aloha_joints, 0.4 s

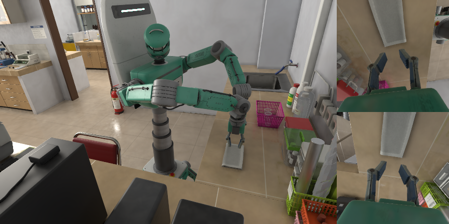R joints 112 24 57 85 -66 -69 -50, 577 -187 141, 0 0 -100, 99 17 0, 34. L joints 117 -8 47 69 -43 -62 -25, 549 -30 140, 0 0 -100, -98 -17 0, 33. Torso joints 306. Base. Camera 761 -1012 766, -49 73 -47, 85 53 -7
[2.035, -0.148, 0.817, 1.210, -0.756, -1.088, -0.435, 0.28, 1.956, 0.418, 0.986, 1.476, -1.160, -1.211, -0.865, 0.29, 0.306, 0.000, 0.000, 0.000]

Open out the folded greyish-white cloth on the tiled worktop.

[1.908, -0.182, 0.756, 1.105, -0.777, -1.037, -0.469, 0.28, 1.839, 0.353, 0.953, 1.348, -1.179, -1.138, -0.930, 0.29, 0.306, 0.000, 0.000, 0.000]
